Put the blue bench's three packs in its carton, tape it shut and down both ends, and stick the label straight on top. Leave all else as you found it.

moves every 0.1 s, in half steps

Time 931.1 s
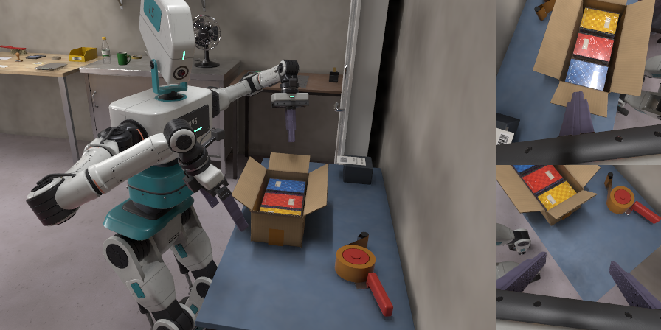C525 R490637480537590525559499419128e398608445 L543637609504592461401497485000e507605694

R509498538498466501500e542500495 L505498553497538499500
R511498537501466502500e542502495 L505498553497538499500
R511498537501464502500e545500496 L504498551496536497500
R509498538500464500500 L505498542498528496500
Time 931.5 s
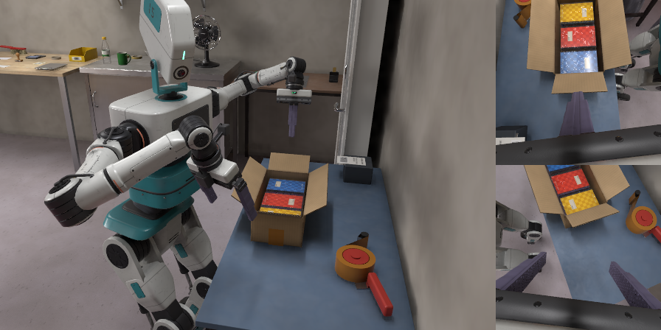C525 R492637489528590534578499438128e408608444 L544637620494591458401499512000e501606698

R509498538500464500500 L503498530499520498500
R510498535501464502500 L502498514500512500500
R510498535499464503500
R509498538498464501500
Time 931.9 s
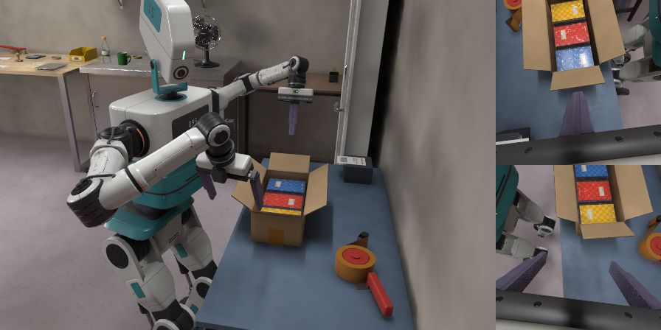C525 R494636497516590540593500462128e419608445 L545636623491591459402499520000e501606698

R508498536500466500500
R508500527500474500500
R506500517500482500500
R503500510500490500500
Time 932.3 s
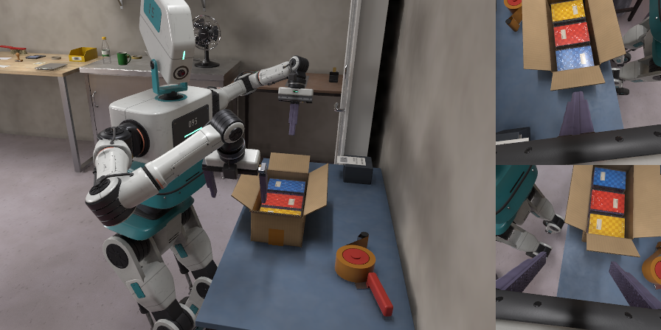C525 R496636502509590542598500480128e428609447 L545636623491591459402499520000e501606698

hold
hold
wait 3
R499498498 L500498500
R499496498
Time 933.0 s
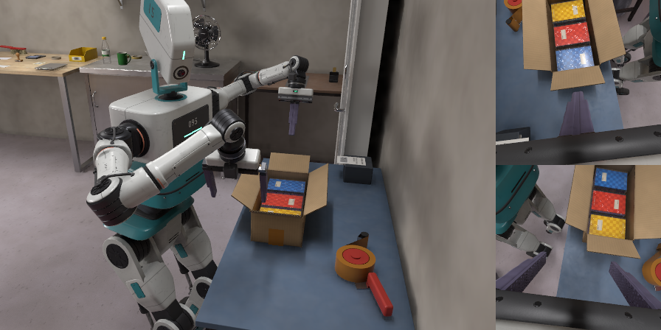C525 R496636502508590542598500480128e429609447 L545636623491591459402499520000e501606698

hold
hold
hold
R502526504 L500524500
R501554506 L502550499
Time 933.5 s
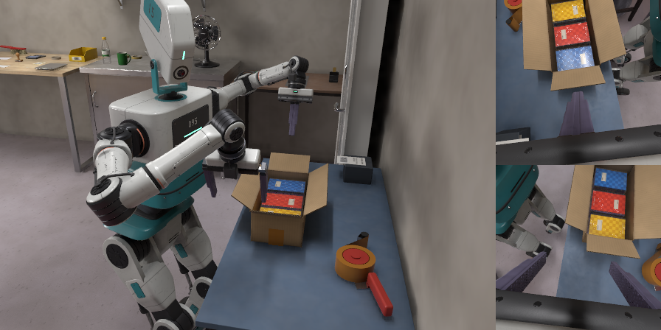C525 R496638503508590542598500480128e429609447 L545638623491591459402499520000e500606698

R501574506 L502568499
R503580510 L502576495
R504566527500502500500 L499570483
R508540545 L493550468
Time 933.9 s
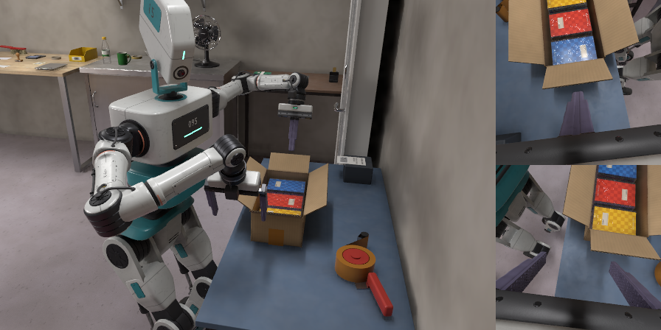C525 R497654506509590542598500480128e427616447 L545654621491591459402499520000e497606700

R512506563e538498510 L491514449
R516480575e553486514 L487482431
R516476583 L484474421499502498500
R516488585 L483482419
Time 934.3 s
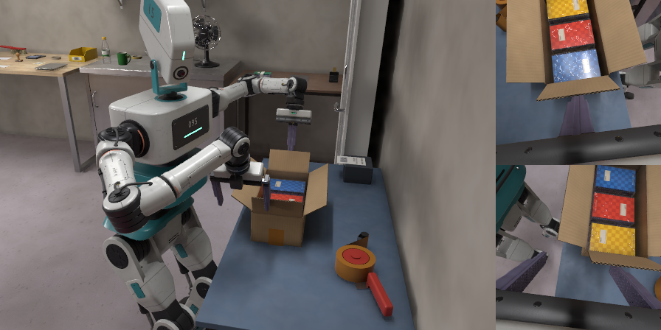C525 R500652521509591541598500479128e437615450 L542653608491591459402500520000e506607695

R517510581 L484500421
R514530571 L485518427
R511542555 L487536440
R507544543 L490546456
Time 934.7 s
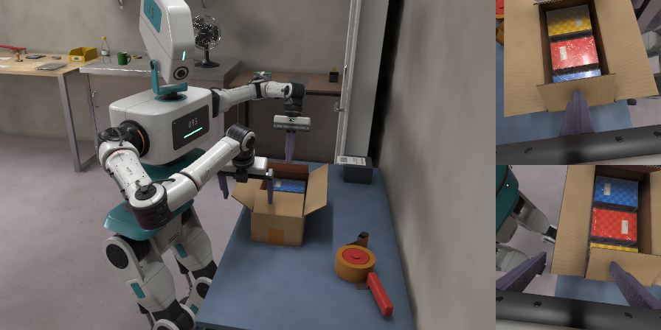C525 R503657536509591541598500479128e448617455 L539656592491591459402500521000e516609688

R506538531503502501500 L492544470e515504486
R504526522503508505500 L495536480e508498494
R506512517503520512500 L497524490e501504497
R507500519505528515500 L501512497e502502499
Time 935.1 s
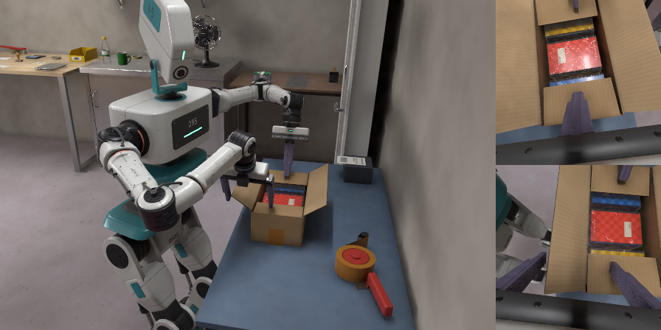C525 R504662541510591541595503470128e451619458 L538663588492591459402500521000e518610686

R507494519504532518500 Le498502501
R508492516504532518500 L501504502
R509494514504532518500
R511494513505534520500
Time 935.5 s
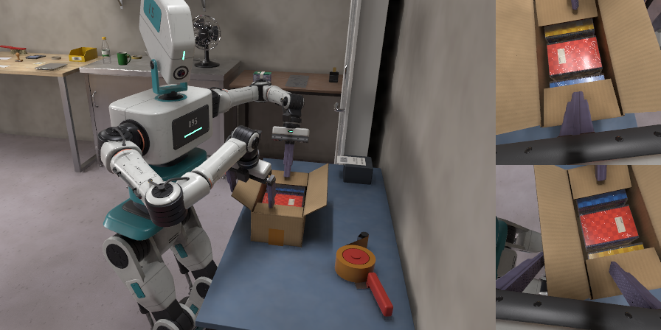C525 R507660545509591542585515449128e455618460 L538663588491590458402500521000e518610686

R512492512503534521500
R518492514503534521500
R520496515503536521500
R521496512503534521500
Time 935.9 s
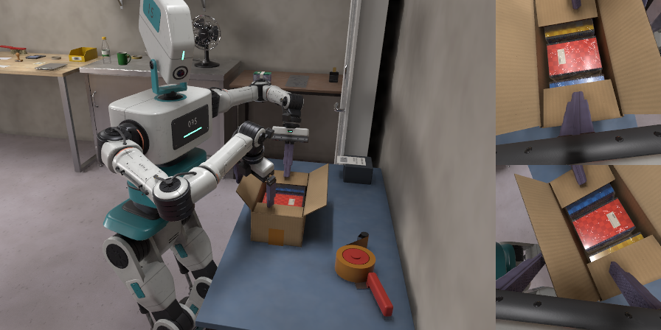C525 R509658548505591542567528432128e460616463 L538663587492590458402500521000e518610686

R525498510503534521500
R526500508502534523500
R525500506502534523500
R525500506500534524500
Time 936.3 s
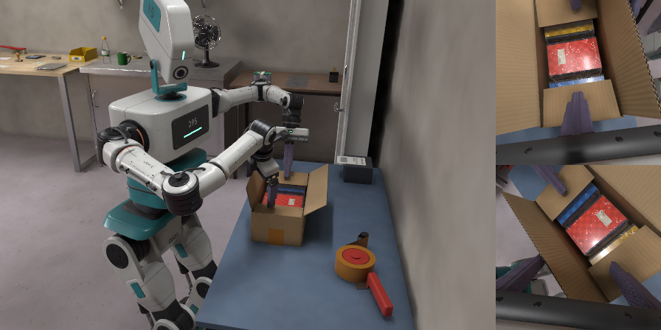C525 R513657550500590543544539419128e464614467 L538663587491590458402500521000e518610686

R523498507501532526500 L502504504
R523498507503530525500
R522498505503530525500
R524498504501530526500
